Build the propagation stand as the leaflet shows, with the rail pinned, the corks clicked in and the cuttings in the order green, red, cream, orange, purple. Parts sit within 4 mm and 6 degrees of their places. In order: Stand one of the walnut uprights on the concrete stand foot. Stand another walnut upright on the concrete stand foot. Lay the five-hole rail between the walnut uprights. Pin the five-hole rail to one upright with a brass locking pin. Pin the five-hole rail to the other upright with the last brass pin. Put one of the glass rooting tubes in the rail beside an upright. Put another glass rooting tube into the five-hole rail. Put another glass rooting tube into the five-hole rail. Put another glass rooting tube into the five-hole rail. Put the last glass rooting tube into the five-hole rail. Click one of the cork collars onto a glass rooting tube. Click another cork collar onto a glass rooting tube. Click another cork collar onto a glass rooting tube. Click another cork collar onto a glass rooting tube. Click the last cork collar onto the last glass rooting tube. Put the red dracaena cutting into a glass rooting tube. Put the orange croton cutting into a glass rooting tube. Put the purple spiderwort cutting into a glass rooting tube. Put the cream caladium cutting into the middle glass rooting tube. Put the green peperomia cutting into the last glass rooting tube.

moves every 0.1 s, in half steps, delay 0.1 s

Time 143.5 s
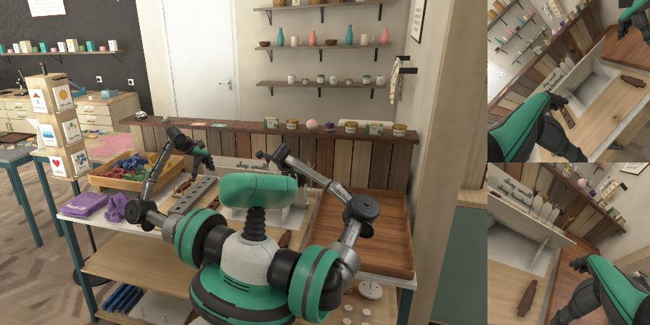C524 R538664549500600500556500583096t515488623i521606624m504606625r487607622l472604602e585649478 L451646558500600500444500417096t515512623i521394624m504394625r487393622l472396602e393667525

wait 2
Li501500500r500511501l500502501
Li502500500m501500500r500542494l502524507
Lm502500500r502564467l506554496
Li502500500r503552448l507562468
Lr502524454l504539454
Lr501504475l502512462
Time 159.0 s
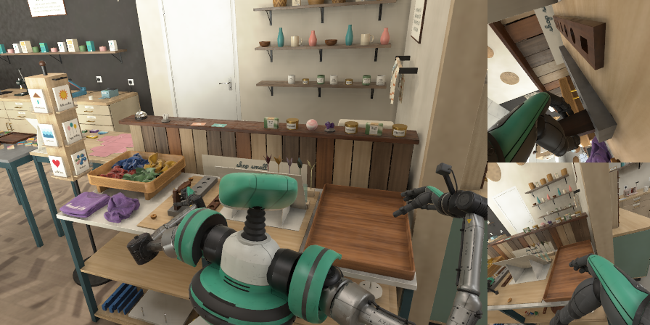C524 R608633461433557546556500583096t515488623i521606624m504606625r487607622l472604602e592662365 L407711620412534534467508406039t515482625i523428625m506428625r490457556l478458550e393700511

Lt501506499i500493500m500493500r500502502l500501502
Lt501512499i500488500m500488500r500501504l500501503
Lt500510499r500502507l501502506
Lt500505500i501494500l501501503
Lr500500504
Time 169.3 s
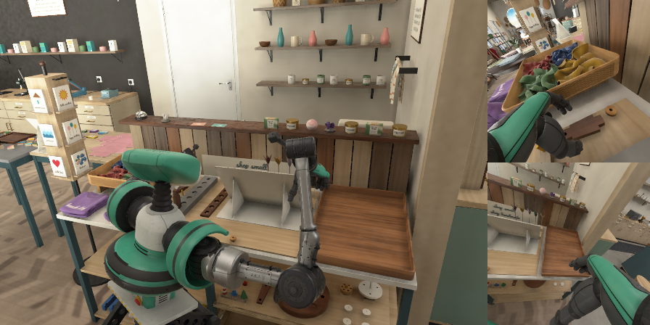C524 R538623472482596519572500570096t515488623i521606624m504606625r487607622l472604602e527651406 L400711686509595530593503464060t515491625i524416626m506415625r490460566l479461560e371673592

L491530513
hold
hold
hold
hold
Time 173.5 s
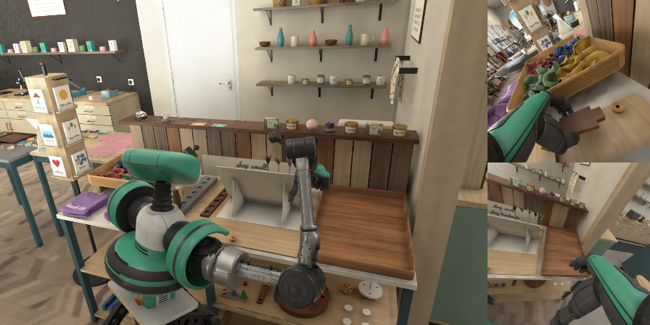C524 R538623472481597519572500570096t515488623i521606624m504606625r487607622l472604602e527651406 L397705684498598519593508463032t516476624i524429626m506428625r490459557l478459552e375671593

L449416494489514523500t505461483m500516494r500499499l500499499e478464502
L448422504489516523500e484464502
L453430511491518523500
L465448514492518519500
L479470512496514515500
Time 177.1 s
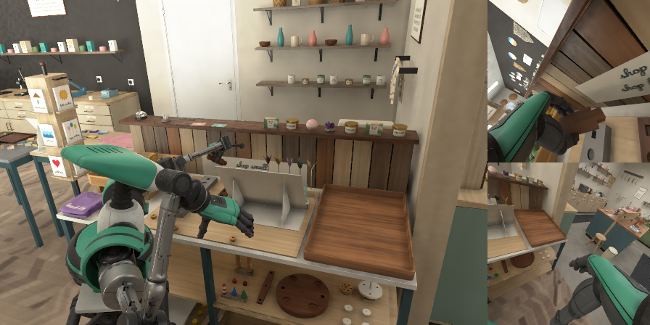C524 R481623425494596525597500523096t515488623i521606624m504606625r487607622l472604602e438651374 L450685691466590527524536410032t515476624i524429626m506428625r490457556l478458551e397664616

L463510511504516532500
L464512512504514532500
L464514515504514532500
L464514515504516532500
L464518512504516532500
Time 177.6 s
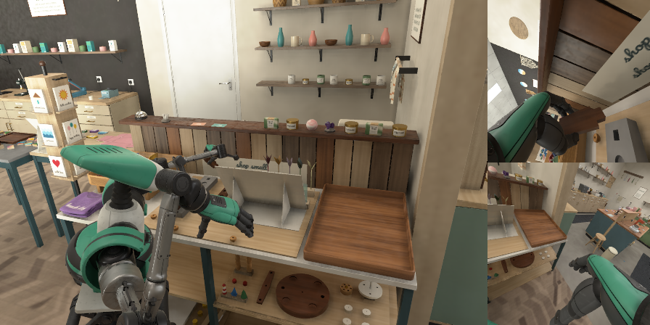C524 R481623425494596525597500523096t515488623i521606624m504606625r487607622l472604602e438651374 L439688695445575536498542409032t515476624i524429626m506428625r490457556l478458551e388665618

L467526510503514530500
L473532511503514528500
L482538506503510520500
L490540503501506512500
L497538500499502506500
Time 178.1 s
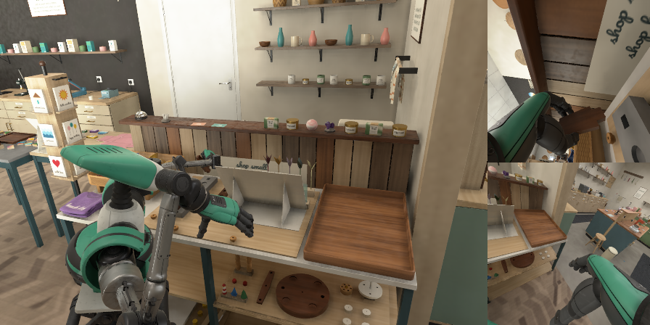C524 R481623425494596525597500523096t515488623i521606624m504606625r487607622l472604602e438651374 L431695698433557547475542413032t515476624i524429626m506428625r490457556l478458551e380665618

L500532500
L502518499500500500500
L499504498
hold
hold
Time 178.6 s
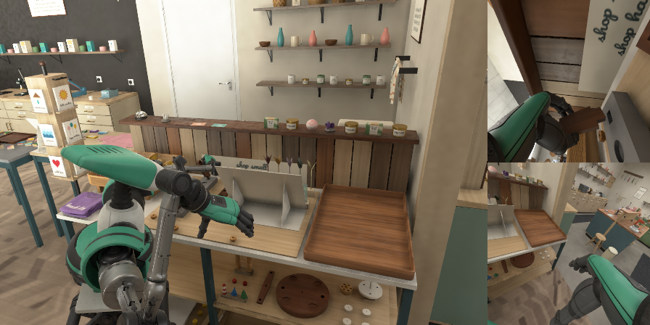C524 R481623425494597525597500523096t515488623i521606624m504606625r487607622l472604602e438651374 L430702698432555548473541413032t515476624i524429626m506428625r490457556l478458551e380667618

hold
hold
hold
L503498500
hold
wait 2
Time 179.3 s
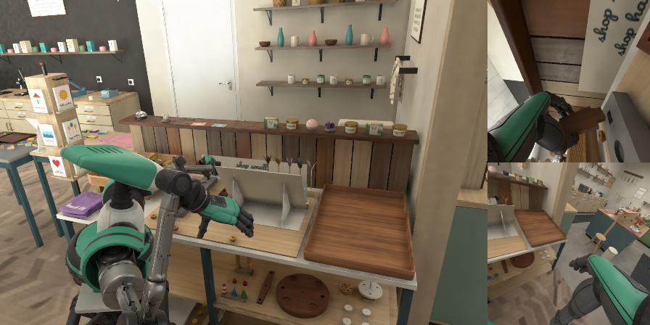C524 R481623425494597525597500523096t515488623i521606624m504606625r487607622l472604602e438651374 L431702698432556547473541413032t515476624i524429626m506428625r490457556l478458551e381667618

L500500500497502502500
L500504500491504502500
L500508500491504502500t505461484i496529490
L500510500
L498510501498500501500
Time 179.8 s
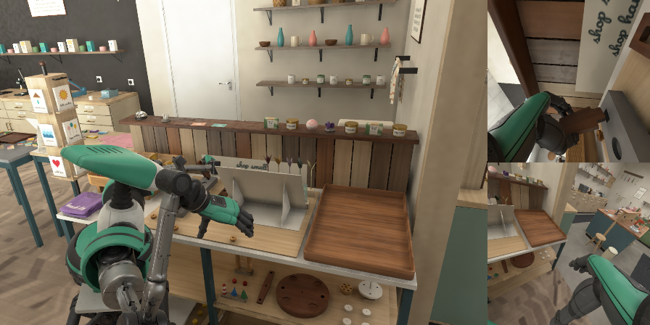C524 R481623425494597525597500523096t515488623i521606624m504606625r487607622l472604602e438651374 L431703699432557546470537412032t515476624i523430626m506428625r490457556l478458551e380667618

L494506502
L491500502
L496500498502498506500
L505500496504496512500
L511502494506496515500
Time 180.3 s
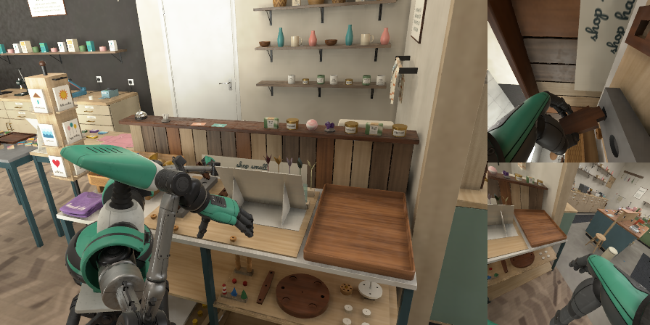C524 R481623425494596525597500523096t515488623i521606624m504606625r487607622l472604602e438651374 L430704698429553546470536412032t515476624i523430626m505429625r490457556l478458551e382668618

L512502493508494517500
L511502494506494518500
L511502494506496518500
L510502493506496515500
L510502493506496515500
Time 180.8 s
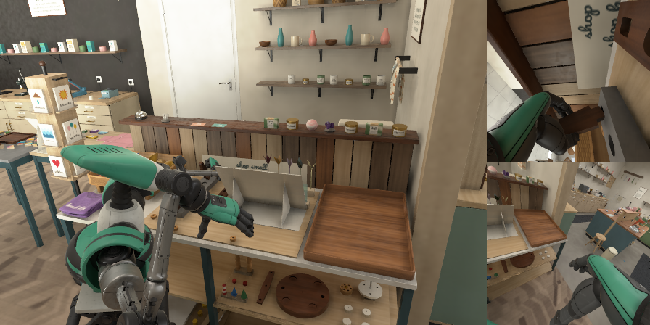C524 R481623425494597525597500523096t515488623i521606624m504606625r487607622l472604602e438651374 L433704697420539545469537412032t515476624i523430626m505429625r490457556l478458551e390672616

L511504494504496515500
L511504494502496516500e531504491
L509502498494498512500
L505500506486500508500
L503500510481500505500t502461483i498529489m501514495
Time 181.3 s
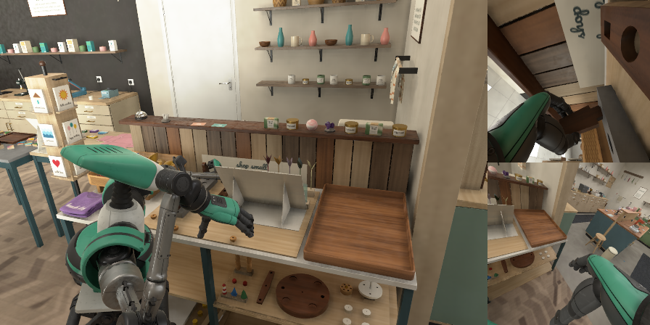C524 R481623425494597525597500523096t515488623i521606624m504606625r487607622l472604602e438651374 L435705696414530542467530411032t516476624i522429626m505429625r490457556l478458551e396673615

L503500510481500505500
L504500509484500505500
L504502509484500505500
L504504509484500505500
L504506509486500505500
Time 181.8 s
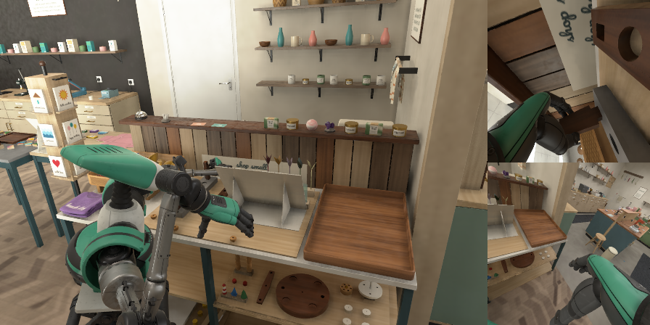C524 R481623425494597525597500523096t515488623i521606624m504606625r487607622l472604602e438651374 L437705699413532537466515407032t516476624i523429626m507429625r490457556l478458551e401672613

L506506508486500505500
L502506506
L501508502499502498500
L498512501
L498512501
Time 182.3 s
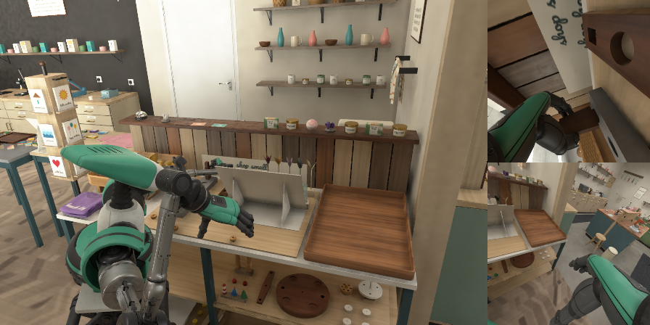C524 R481623425494597525597500523096t515488623i521606624m504606625r487607622l472604602e438651374 L437708701412532536465510407032t515476624i523430626m507429625r490457556l478458551e404673612

L500510500
hold
hold
L499502498
hold
L500500500500500500500
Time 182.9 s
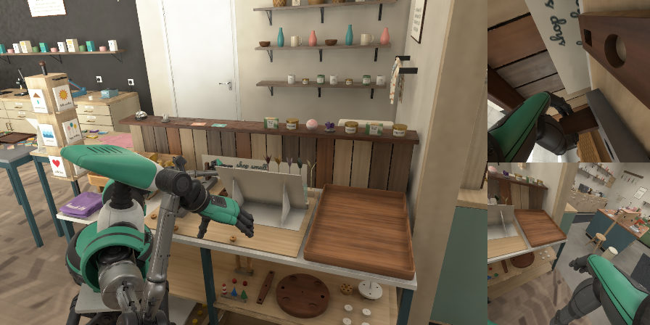C524 R481623425494596525597500523096t515488623i521606624m504606625r487607622l472604602e438651374 L437709701412532536465510407032t514476624i523430626m507428625r490457556l478458551e404674612

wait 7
Lt504465487i497525491m499513496
Lt501483496i499512497m500506498
Lt500501500i500499500m501500500
Lm500499500
Lt500501500i500499500m500499500
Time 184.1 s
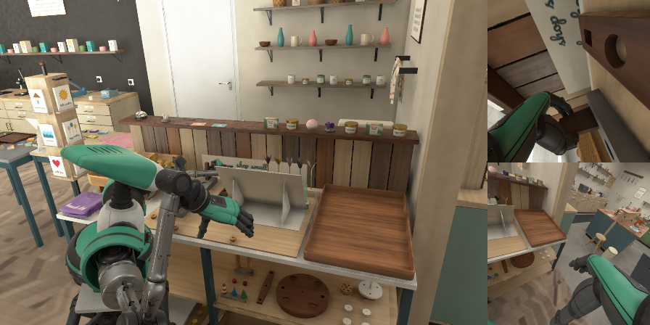C524 R481623425494596525597500523096t515488623i521606624m504606625r487607622l472604602e438651374 L437709701412532536465510407035t514478624i524428626m507427625r490457556l478458551e405674612

Lt500501500i500498500m500498500
Lt500503500i500497500m500496500
Lt501510500i500491500m500490500r500501502l500501504
Lt501513500i500489499m499487500r500502506l500501503
Lt501510500m499491500r500501504l501502506
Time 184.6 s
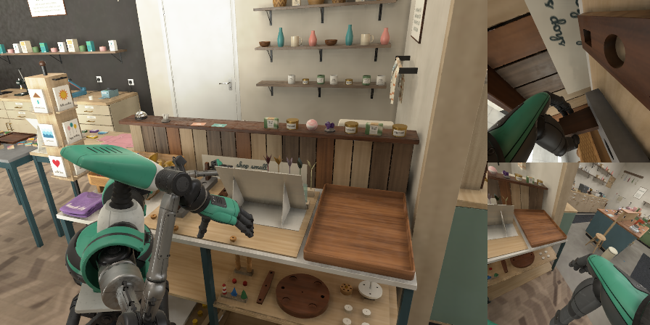C524 R481623425494597525597500523096t515488623i521606624m504606625r487607622l472604602e438651374 L437709701412532536465510407044t514482624i524424626m507422625r490457556l478459551e404674612

Lm499497500r500501503l500500503
Lt500501500i500499500m500502500r500500502l500500503
Ll500500502
Lr500500502
Lr500500502
Lr500500502l501500501
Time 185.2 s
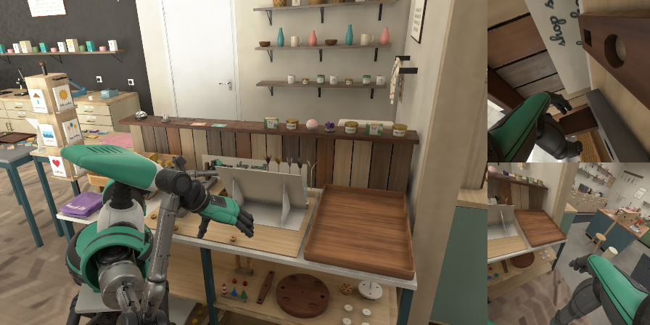C524 R481623425494597525597500523096t515488623i521606624m504606625r487607622l472604602e438651374 L437709701412532536465510407061t515491624i524415625m506416625r490459564l478460558e404674612

Lr500500502
hold
Lr500501501l500501501
Lr500501501
L498498501
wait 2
L517494492
L535486483
L545476476496502498500
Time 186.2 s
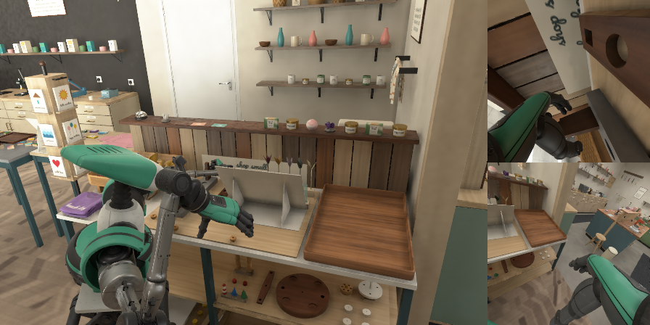C524 R481623425494597525597500523096t515488623i521606624m504606625r487607622l472604602e438651374 L438708701412532536465510407061t515491624i524415625m506416625r490460566l478461560e405674611

L541466474494504495500
L527442472487510490500
L514416469482516486500
L506402468478520484500
L506402468478522484500
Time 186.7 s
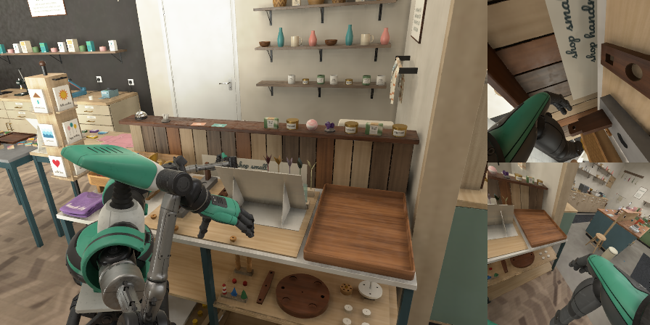C524 R481623425494597525597500523096t515488623i521606624m504606625r487607622l472604602e438651374 L448693692420544540457503410061t515491624i524415625m506416625r490460566l479461560e398666615

L508402471479522489500
L509400476478524491500
L507400482480526493500
L503400488481528495500e490466503
L499402488480526497500e500466500
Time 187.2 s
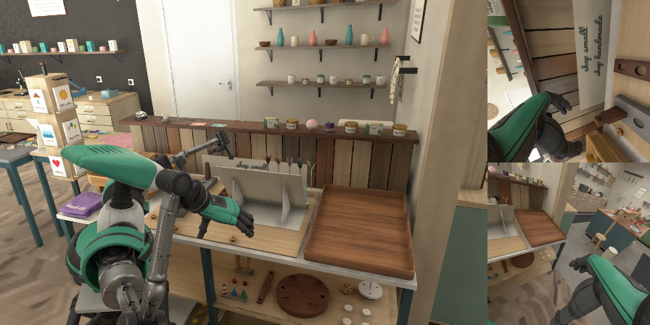C524 R481623425494596525597500523096t515488623i521606624m504606625r487607622l472604602e438651374 L451667686435559547437491423061t515491624i524415625m506416625r490460566l479461560e391658617

L493406488483524500500e506470498
L490426490487520502500e506476498
L487444492494512502500
L490470497498504501500
hold
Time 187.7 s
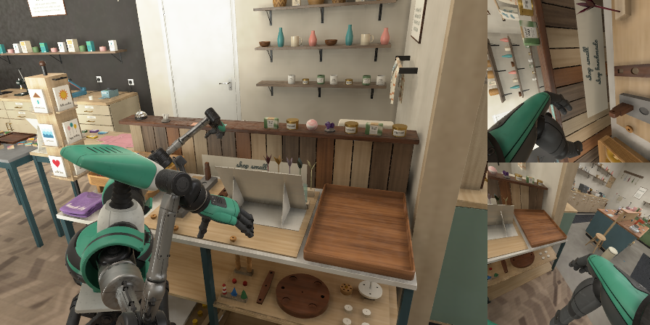C524 R481623425494596525597500523096t515488623i521606624m504606625r487607622l472604602e438651374 L449647684443565550424483437061t515491624i524415625m506416625r490460566l479461560e392652617

L498500501500500500500
hold
R499498498 L500498500
R496486498e501492502 L502486499e510496497
R494470499e501476504 L499468498e515488494
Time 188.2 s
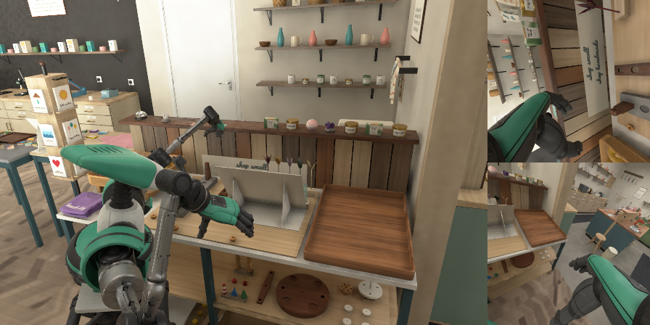C524 R481623425494597525597500523096t515488623i521606624m504606625r487607622l472604602e438651374 L449646684443565551424483437061t515491624i524415625m506416625r490460566l479461560e393652617

R494456499500500497500e503464508 L497454500e520480490
R496454498e498460504 L497456500e519476488
R499460498500500500500e496460501 L499462498500500500500e513472490
R501468502e496466501 L500468500e508472491
R501470502e497468502 L503470500e508472491
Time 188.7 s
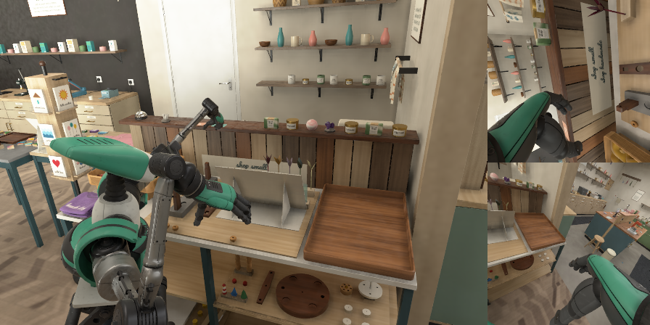C524 R480612425495596526597499523096t515488623i521606624m504606625r487607622l472604602e438640376 L448634684444565550424483437061t515491624i524415625m506416625r490460566l479461560e397645614

R503470500e496468501 L503470500e510472490
R504476499e493470500 L503476500e510476490
R504488502500500503500e489478496 L503488500e510488490
Re496492498 L503500500
hold
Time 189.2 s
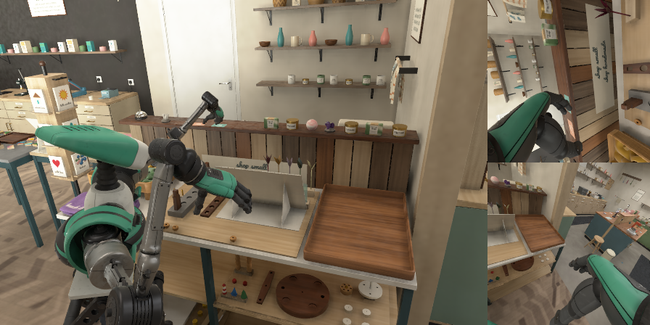C524 R480606425493596526597500523096t515488623i521606624m504606625r487607622l472604602e436634375 L449629684444565550424483437061t515491624i524415625m506416625r490460566l479461560e399640612

R503500500
L500496500500500500500
Lt500501500i500499500m500499500
L498504497496504498500t500502500i500498500m500498500
L500516493489512496500
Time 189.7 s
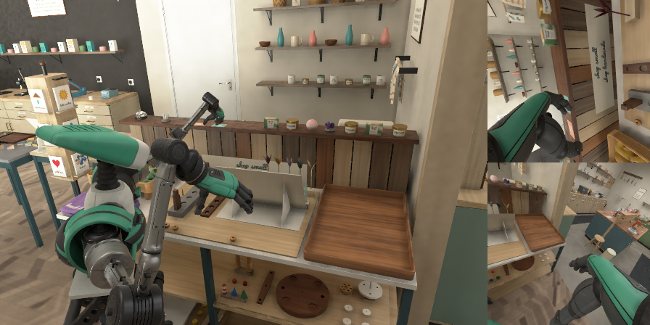C524 R481606425493596525597501523096t515488623i521606624m504606625r487607622l472604602e437634376 L449630684444565551424483438062t515492624i524415625m506415625r490460566l479461560e399641612

L502538486482520493500
L506558478477524493500
L506570475474526492500
L505574474476526491500
L504574472476526491500
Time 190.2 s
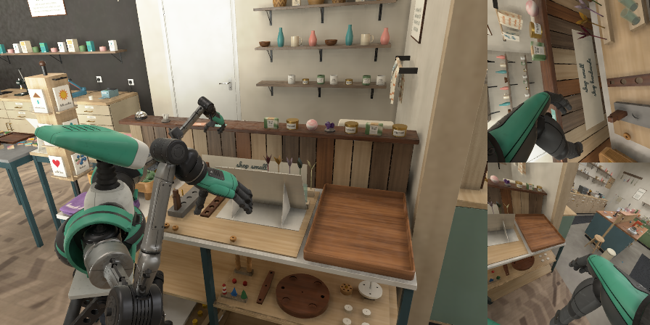C524 R481606425493596526597501523096t515488623i521606624m504606625r487607622l472604602e437634376 L451642679456576548413478456065t515493624i524414625m506414625r490460566l479461560e392647614

L503574470473526491500
L504578472473528491500
L505584471473528491500
L507584472473526491500e465530497
L507584477473526491500
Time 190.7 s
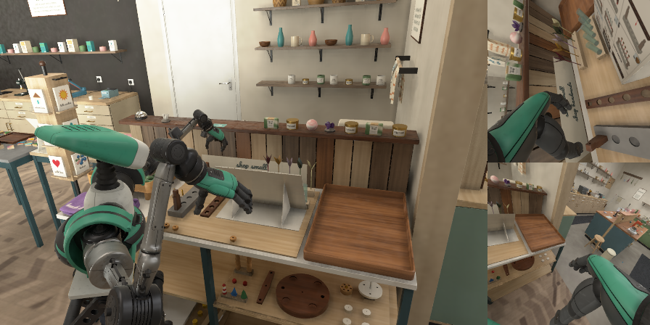C524 R481606425493596526597501523096t515488623i521606624m504606625r487607622l472604602e437634375 L454666670476590536403479487065t515493624i524414625m506414625r490460566l479461560e379658615

L506586475474526489500
L505590474476528491500
L505592474474528492500
L506594475474526492500
L506600478476526491500
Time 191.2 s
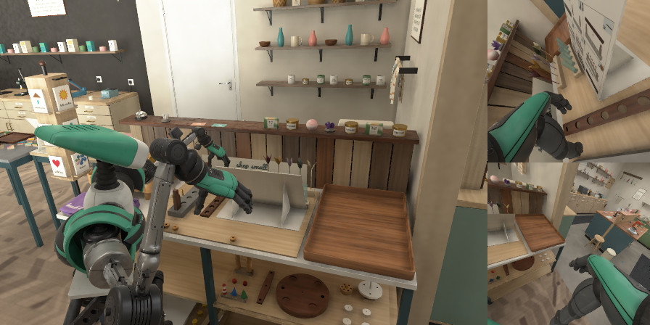C524 R481606425493596526597501523096t515488623i521606624m504606625r487607622l472604602e437634375 L456688663490598519402487514065t515493624i524413625m506414625r490460566l479461560e376666612

L504606482476524491500
L503596488481520495500
L502576493486514495500
L503546498493508498500
L502518499
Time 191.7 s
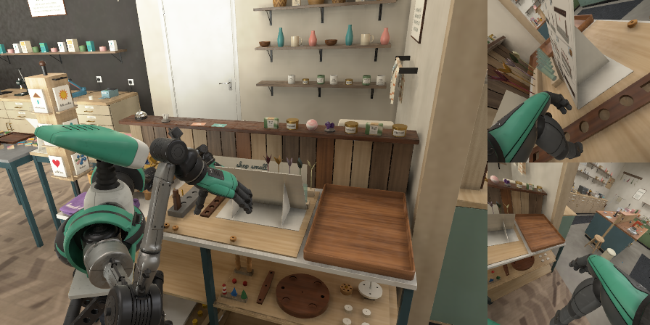C524 R481606425493596525597501523096t515488623i521606624m504606625r487607622l472604602e437634375 L457716658500600500407500536065t515493624i524414625m506414625r490460566l479461560e383674608

hold
hold
hold
hold
L501514502
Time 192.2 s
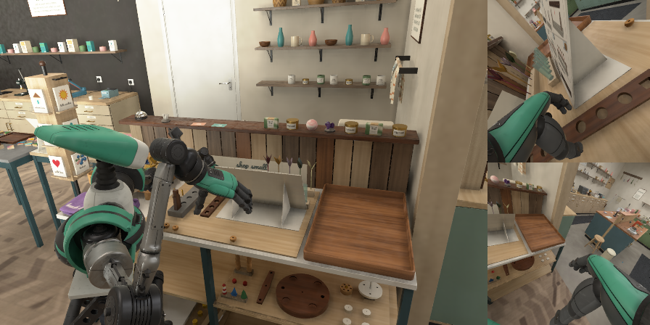C524 R481606425493596525597501523096t515488623i521606624m504606625r487607622l472604602e437634375 L458717658499600500407499536065t515493624i524414625m506414625r490460566l479461560e383674608

L502530503500500497500
L504534505
L504528505
L502524503
L498522501
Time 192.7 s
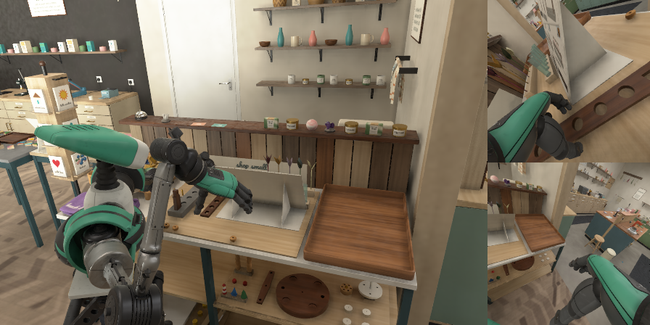C524 R481606425493596525597501523096t515488623i521606624m504606625r487607622l472604602e437634375 L459725659501600500407501536065t515493624i524414625m506414625r490460566l479461560e385675607

hold
L500502500
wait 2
Lt500497500i500503500m500503500
Lt500495500i500505500m500505500
Lt500495500i500505500m500505500
Lt500495500i500505500m500505500
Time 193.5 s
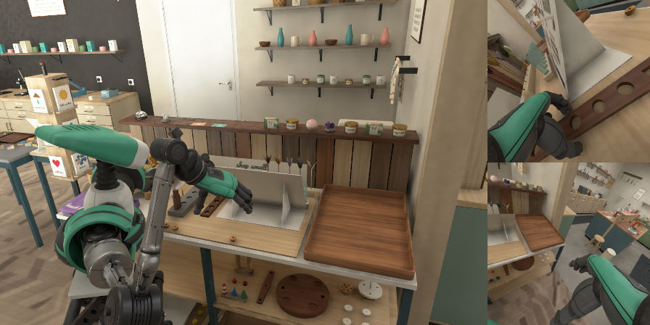C524 R481606425493596525597501523096t515488623i521606624m504606625r487607622l472604602e437634375 L458726659501600500407500536058t515490624i524417625m506417625r490460566l479461560e385675606

Lt500496500i500505500m500505500
Lt500496500i500505500m500505500
Lt500496500i500505500m500505500
Lt500496500i500505500m500505500
Lt500501500i500502500m500501500
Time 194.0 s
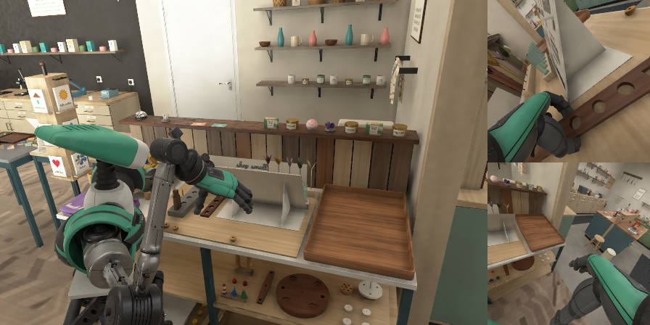C524 R481606425493596525597501523096t515488623i521606624m504606625r487607622l472604602e437634375 L458726659501600500407500536046t515485624i524424625m506424626r490460566l479461560e385675606

Lt501493499i500503499m500503499r500500499l500500499
Lt501484498i499506499m500506498r500500497l501500497
Lt502477495i499509498m500510497
Lt501478496r500500497
Lt501478495i499512498m499511497r500500497l501499497
Lm499512497
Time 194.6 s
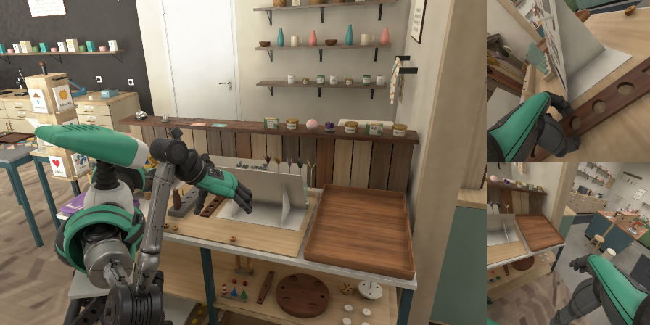C524 R481606425493596525597501523096t515488623i521606624m504606625r487607622l472604602e437634375 L458726659501600500407500536043t515483624i524425625m507425625r490460562l479461557e385675606

Lr500500497
Lr500500497l500500498
L500496500
L500478500
L498458501i499511498m500511497r500499498l500499498
